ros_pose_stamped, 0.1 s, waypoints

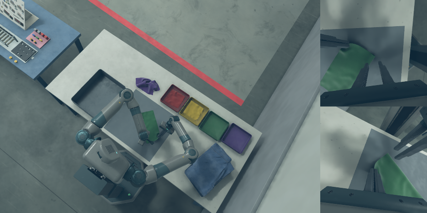R 484 -150 822, -54 16 -83, -10 96 25, 2. L 374 -69 845, 6 1 -100, -99 -11 -6, 37. Base. Camera 24 -355 2976, 30 16 -94, 58 -81 5
right_pose: {position: {x: 0.4839, y: -0.1498, z: 0.8222}, orientation: {x: 0.084, y: -0.952, z: -0.107, w: 0.274}}
right_gripper: {position: 0.0021}
left_pose: {position: {x: 0.3738, y: -0.0688, z: 0.8452}, orientation: {x: -0.746, y: 0.666, z: -0.016, w: 0.024}}
left_gripper: {position: 0.0373}
base: {forward: 0.0000, left: 0.0000, turn_left: 0.000}

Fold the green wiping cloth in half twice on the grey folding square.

right_pose: {position: {x: 0.4835, y: -0.1498, z: 0.8219}, orientation: {x: 0.086, y: -0.949, z: -0.109, w: 0.284}}
right_gripper: {position: 0.0000}
left_pose: {position: {x: 0.3790, y: -0.0919, z: 0.8338}, orientation: {x: -0.746, y: 0.666, z: -0.014, w: 0.017}}
base: {forward: -0.0006, left: 0.0005, turn_left: 0.000}
